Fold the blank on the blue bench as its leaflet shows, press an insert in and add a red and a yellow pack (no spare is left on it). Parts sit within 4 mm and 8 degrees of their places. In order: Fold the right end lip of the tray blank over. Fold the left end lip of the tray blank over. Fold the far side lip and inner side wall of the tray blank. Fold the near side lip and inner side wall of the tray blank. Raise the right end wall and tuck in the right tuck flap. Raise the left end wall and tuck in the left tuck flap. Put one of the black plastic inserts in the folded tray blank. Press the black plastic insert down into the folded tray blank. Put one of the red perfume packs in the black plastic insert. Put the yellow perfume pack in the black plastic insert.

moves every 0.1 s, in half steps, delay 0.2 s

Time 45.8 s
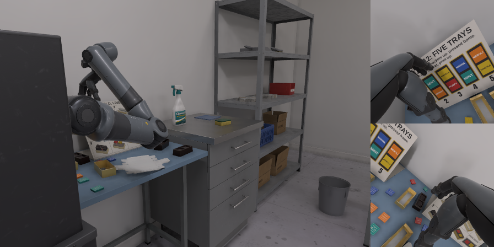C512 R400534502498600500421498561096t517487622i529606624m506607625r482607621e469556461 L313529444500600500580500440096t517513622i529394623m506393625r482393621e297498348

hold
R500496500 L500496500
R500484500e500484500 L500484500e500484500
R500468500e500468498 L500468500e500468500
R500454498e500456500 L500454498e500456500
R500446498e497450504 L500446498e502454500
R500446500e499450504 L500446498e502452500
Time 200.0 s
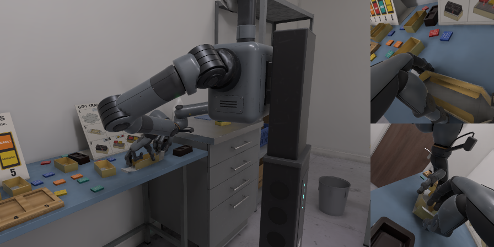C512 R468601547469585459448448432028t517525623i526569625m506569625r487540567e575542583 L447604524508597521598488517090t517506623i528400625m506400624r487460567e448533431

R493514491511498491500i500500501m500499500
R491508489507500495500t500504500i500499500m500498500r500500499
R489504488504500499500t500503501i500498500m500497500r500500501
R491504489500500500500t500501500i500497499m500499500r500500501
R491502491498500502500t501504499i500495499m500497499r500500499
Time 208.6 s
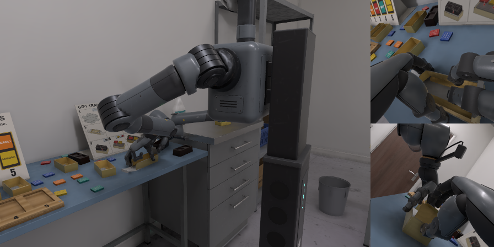C512 R458595538454563437463422449047t517515623i526578624m506578624r487540567e567554572 L447604524508597521598488517090t517506623i528400625m506400625r487460567e448533431

hold
hold
hold
R500496500496500501500e501498504
R500492502494500503500t500502500i500498500m500497500
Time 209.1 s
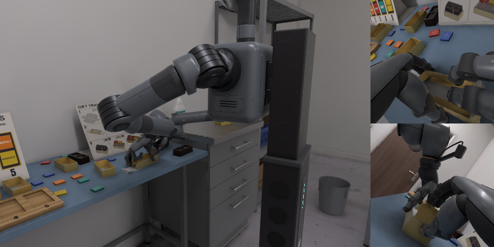C512 R458595538454563437463422449046t517515623i526578624m506578624r487540567e567554572 L447604524508597521598488517090t517506623i528400625m506400625r487460567e448533431

R500494502495500503500i500499500m500499500
R500496500495500503500t500507500i500497500m500497500r500500498
Rt500500501i500500501m500500501r500500501 Lm500501501
Rt500503500i500498500m500498500r500499500
R498500500t500499500i500499500m500499500r500500501
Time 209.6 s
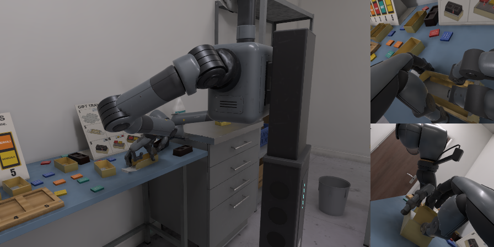C512 R459594538453560435465420452044t517516623i526577624m506577624r487540566e567554572 L447604524508597521598488517090t517506623i528400625m506400625r487460567e448533430

hold
hold
hold
R500504502495498505500t500505500i500495500m500495500
R501508504491498509500t500508500i499492500m500492500
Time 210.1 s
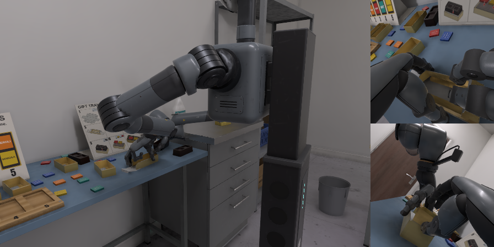C512 R459593538453559435465419452040t517518623i526575625m506575625r487540567e567554572 L447604524508597521598488517090t517506623i528400625m506400625r487460567e448533431

R505512507493498509500t500508500i499488500m500488500
R505514507497496510500t500501500i500501500m500500499
R501512504503496506500t500501499i500503499m500503499r500500497
R499508504506496501500t500506499i500498499m500498499
Rr500500497
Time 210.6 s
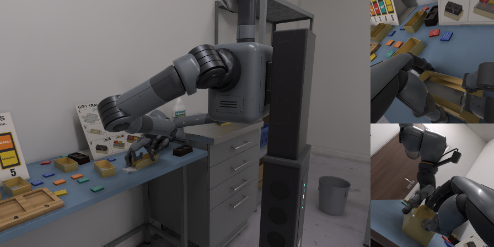C512 R460595539450553431472415455024t517525624i525566625m506565625r487540567e566557569 L447604524508597521598488517090t517506623i528400625m506400625r487460567e448533431

Rr500500497
Rr500500497
hold
Rt500501500m500499500r500501498
Ri500499500
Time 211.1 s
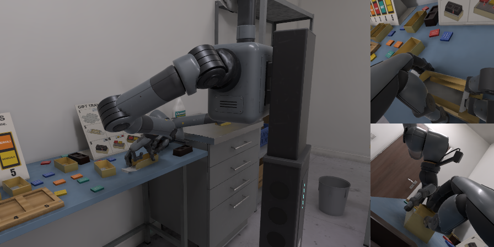C512 R460596540451554432473416452017t517530623i525564624m506564624r487540562e565556569 L447604524508597521598488517090t517506623i528400625m506400625r487460567e448533430

Rt500503500m500499500
hold
hold
hold
hold
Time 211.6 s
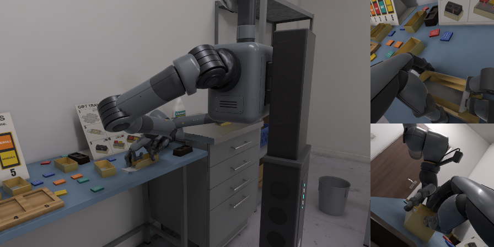C512 R460596540451554432473416452015t517532623i525563624m506563624r487541560e565556570 L447604524508597521598488517090t517506623i528400625m506400625r487460567e448533430

hold
R494496497503502494500 Lm500501500
R493488493504506488500t500499500i500501500r500500501
R491488489t500496500i500503500m500503500r500499504
R492494487t500494501i500505501m500505501r500499506
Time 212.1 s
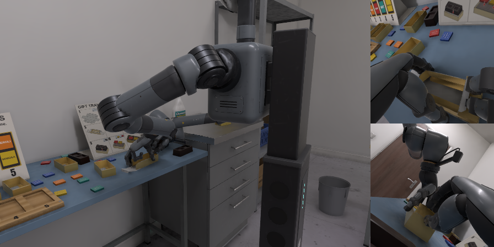C512 R460596540452556433471417452014t517532623i525563624m506563624r487541560e565556570 L447604524508597521598488517090t517506623i528400625m506400625r487460567e448533431

R490496486t500495501r500499505 Lm500501501
R490500486498500500500r500500503
Rt500499500
Lm500503501
Rt500502499
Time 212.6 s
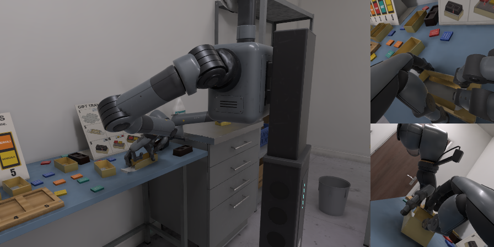C512 R458594538452558434467419452026t517524624i525567625m506567625r487540566e567555571 L447604524508597521598488517091t517506623i528400625m506398624r487460567e448533430

Rt500503499 Lm500504502
Rt500504499
R500502502498500502500 L502510500m500505502
R503504505495500503500t500504500
R503504505 Lm500505501
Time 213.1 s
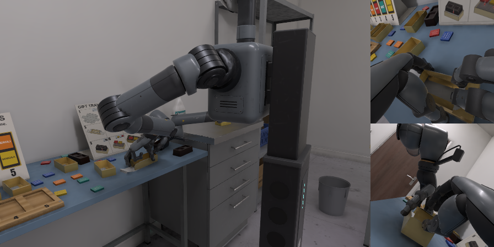C512 R458594537452558434467419452028t517523624i525568625m506568625r487540566e566555571 L447604524508597521598488517091t517506623i528400625m506398624r487460567e448533430

R501502504498500502500 Lm500505501
hold
Rt500499500
hold
Lm500505501
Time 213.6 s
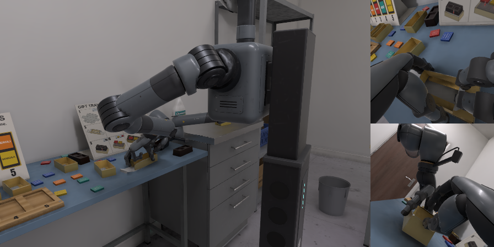C512 R459594538451556433469417454024t517527623i525568625m506568625r487540566e567556570 L446604524508597521598488517090t517506623i528400625m506399625r487460567e448533430

Rt500499500
hold
hold
R501504504500498502500t500505500i500495500m500495500
R503508506499496504500t500504499i500498499m500498499
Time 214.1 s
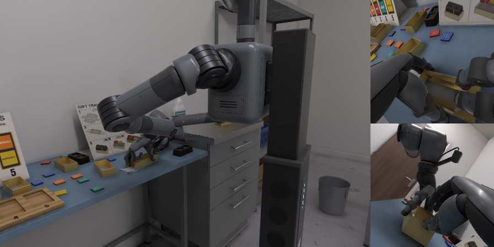C512 R459594538451556433469417454025t517526623i525568625m506568625r487540566e567556570 L446604524508597521598488517090t517506623i528400625m506399625r487460567e448533430

R503510506501496504500t500501500i500498500m500498500
R501510506503496506500t500504500i500495500m500495500 Lm500505501
R501510506503496506500t500502500i500496500m500496500
R501508504503496505500t500504500i500495500m500495500
Rt500504500i500495500m500495500
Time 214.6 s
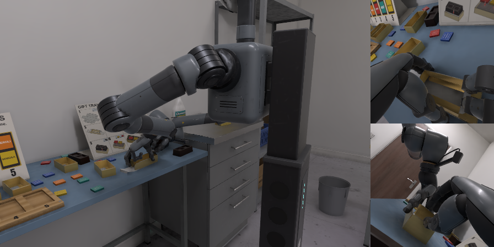C512 R459595539451555432472416453020t517529623i525565625m506565624r487540566e565557569 L446604524508597521598489517090t517506623i528400625m506400625r487460567e448533431

Rm500495500
Rt500503500i499495500m500495500 Lm500505501
Rt500504500i499495500m500495500
Rt500504500i500495500m500495500
Rt500504500
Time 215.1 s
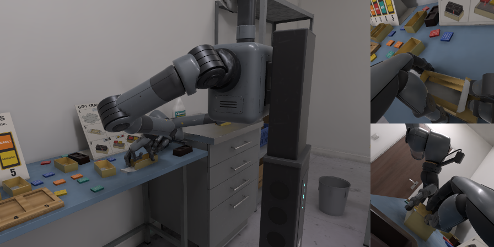C512 R460597540451555432476417451005t517534623i524557625m506556625r487540566e564557569 L446604524508597521598488517090t517506623i528400625m506400625r487460567e448533431

Ri500499500m500501500
R498500500505500497500t500498500i501506500m500506500
R498502498510502489500t500499500i500504500m500504500e507484519
R496502497514504486500t500496500i501506500m500506500
R496504497514504484500t500496500 Lm500505501
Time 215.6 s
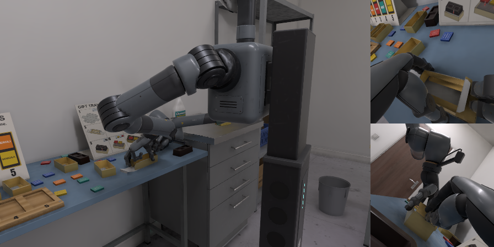C512 R460597539452556433475417450000t517538623i524553625m506554625r487540566e564556569 L446604524508597521598488517090t517506623i528400625m506400624r487460567e448533430

R497504495519502482500t500497500
R495504495525500479500
R493504495529500478500
R495508493531500478500
R495508493531500480500
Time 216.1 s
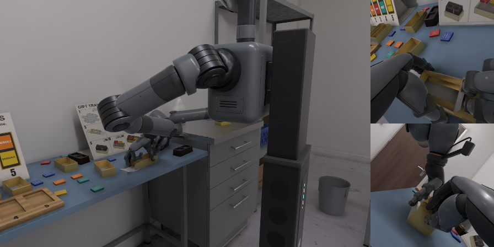C512 R459598539461573444461432438009t517534623i525559625m506559625r487540566e566550576 L446604524508597521598488517090t517506623i528400625m506400624r487460567e448533431

R495506493531500480500
R495504495527500481500e474454525
R496504497523500483500
R498504498516500488500
hold
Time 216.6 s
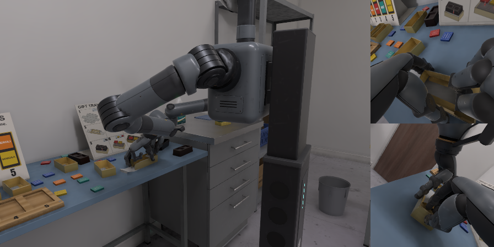C512 R458601538477592467451460423009t517534623i525559625m506560625r487540566e561539583 L446604524508597521598488517090t517506623i528400625m506400624r487460567e448533431

Ri500500499
hold
hold
R498506500509502493500
R498512498518504486500
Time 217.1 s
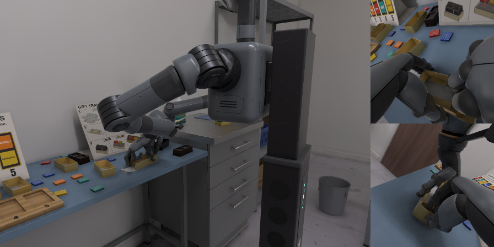C512 R458601538482595474449468420010t517534623i525560624m506560625r487540566e559536585 L446604524508597521598488517090t517506623i528400625m506400624r487460567e448533430

R498512498520502485500
R498512498520502487500t500502500i500502500m500497500
R498512498518508486500t500505500m500495500
R500512498514514488500m500499500
R500510500509510493500t500501500m500499500
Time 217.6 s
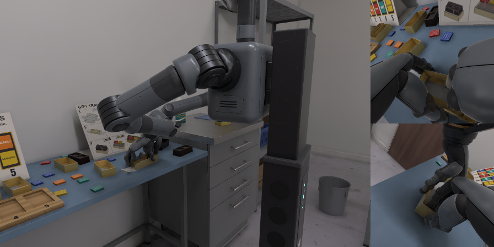C512 R459604538491599487445485418009t517534623i525560624m506559625r487540566e554532586 L446604524508597521598488517090t517506623i528400625m506400624r487460567e448533431

R500506502505504497500t501503498i500499500m500497498r500500499
R500504502502500498500r500500497
Rt501504499i500498500m500496498
Rm500497499r500500497
Rr500500497
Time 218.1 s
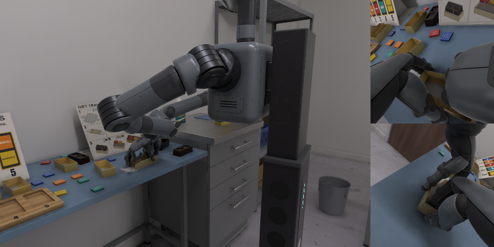C512 R459606538497600495439495421005t517537623i525561624m506557624r487540565e552530586 L446604524508597521598488517090t517506623i528400625m506400624r487460567e448533430

Rt500504499
Rt501508497i500497499m500495498r500501498
Rt501513495i500495498m500493497r500501498
Rr500500497 Lm500504501
Rr500501497 Lm500504501
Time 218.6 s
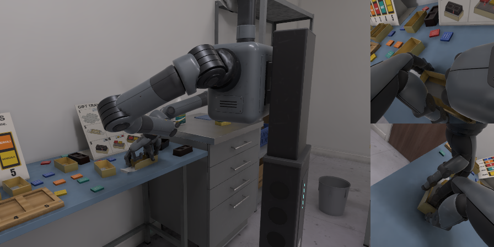C512 R459606538497600495439495421002t517539623i525559624m506556624r487541561e552530586 L446604524508597521598488517090t517506623i528400625m506400624r487460567e448533431

Rm500494497 Lm500504502
hold
Rr500501499
hold
hold
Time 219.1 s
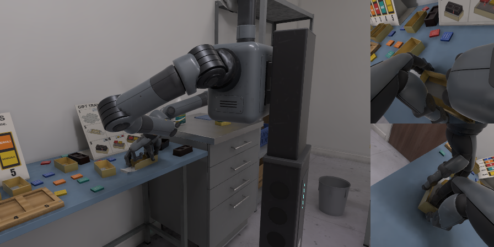C512 R459606538497600495439495421000t517540622i524556623m506555624r487542558e552530586 L447604524508597521598488517090t517506623i528400625m506400625r487460567e448533431

L502508500t500502500i500498500m500501501
Ri500498500 L502502500
L502496500t500506499i501495499m500495501
L502486500i500495499m500494500
L500468500m500494500
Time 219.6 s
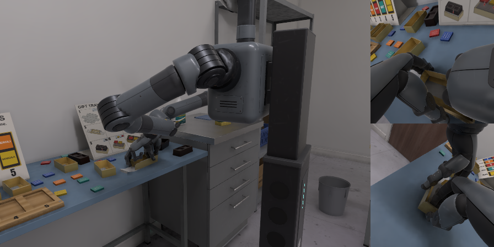C512 R459606538497600495439495421000t517540622i524556623m506555624r486543557e552530586 L447604524509597521598488517094t517509623i529398624m506399626r487460567e447533430

R502500500i500497499 L500454498502502498500t500499500i500501500m500499499
R506500503500498500500 L499462494506514501500m500501499e490474472
R511500506500494500500 L495478491512526502500i500502501m500502499e490470454
R513500508500492500500 L494490487516532500500
R513500508500492500500 L494494485516532500500
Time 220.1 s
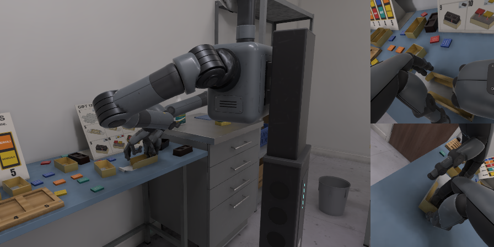C512 R459606538497600495440494420000t517541622i524556623m506554623r486543557e552530586 L447595523511597523599487509096t517511622i529396624m506395625r487460567e446530427

R513500508500492500500e501490504 L492496483516532500500
R511500508500492500500 L492498485516532502500
L494500483516532502500
L494502483516532500500
R502500500 L492502483516534500500
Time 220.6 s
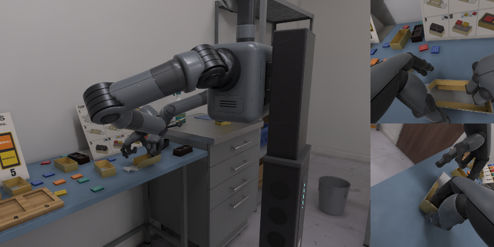C512 R463606540497600495446494416000t517541622i524556623m506554623r486543557e554528587 L446594519519593533597489478096t517511622i529396624m506395625r487460567e446523412

Rt501509497i500495498m500495498 L490504484516534500500
L492508485516532500500
L494510487516528500500
L497508492510518501500
L498502498
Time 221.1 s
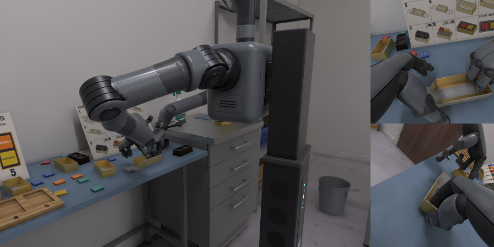C512 R463606540498600495446494416000t517541622i524556623m506554624r486543557e554528587 L445594515529588538585494448096t517511622i529396624m506395625r487460567e449519400

hold
R500500500
hold
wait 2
R500498498 L502498500
hold
